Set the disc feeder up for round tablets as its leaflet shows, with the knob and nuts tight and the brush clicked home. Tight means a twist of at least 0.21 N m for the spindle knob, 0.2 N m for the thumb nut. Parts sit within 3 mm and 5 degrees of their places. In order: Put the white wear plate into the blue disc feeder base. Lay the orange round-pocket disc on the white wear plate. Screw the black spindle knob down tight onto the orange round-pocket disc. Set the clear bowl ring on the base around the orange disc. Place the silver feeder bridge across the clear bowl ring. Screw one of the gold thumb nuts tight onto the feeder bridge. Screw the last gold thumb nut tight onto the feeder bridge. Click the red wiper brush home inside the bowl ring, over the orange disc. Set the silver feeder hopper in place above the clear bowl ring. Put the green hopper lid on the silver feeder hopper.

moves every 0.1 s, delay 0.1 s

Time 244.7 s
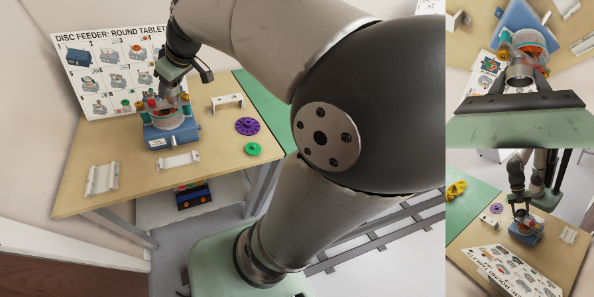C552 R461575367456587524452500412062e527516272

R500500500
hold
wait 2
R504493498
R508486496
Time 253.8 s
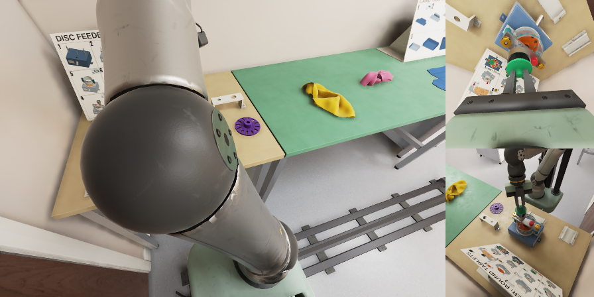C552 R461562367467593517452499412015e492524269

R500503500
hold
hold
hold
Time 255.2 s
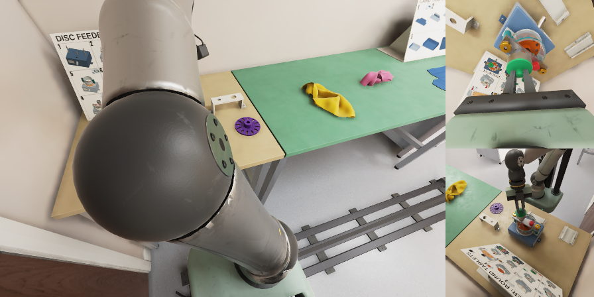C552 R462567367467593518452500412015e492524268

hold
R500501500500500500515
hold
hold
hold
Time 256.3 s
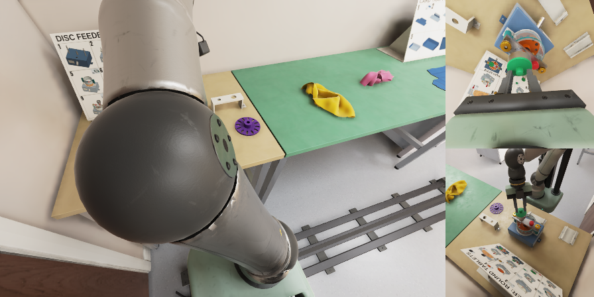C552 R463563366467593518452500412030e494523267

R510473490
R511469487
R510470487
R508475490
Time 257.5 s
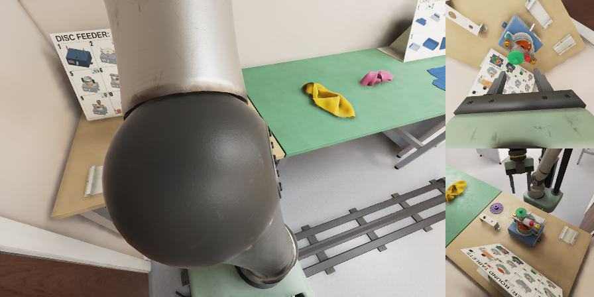C552 R470543359467593518452500412060e499521265

hold
hold
hold
hold
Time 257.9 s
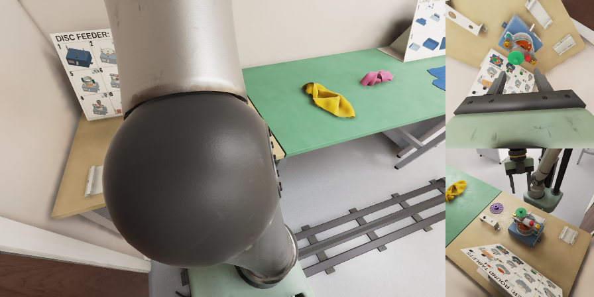C552 R470543359467593518452500412060e499521265

hold
hold
hold
hold
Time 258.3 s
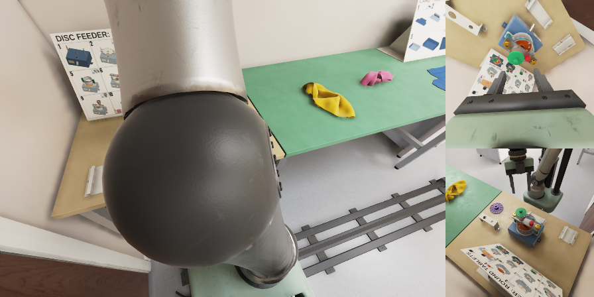C552 R470543359467593518452500412060e499521265

done
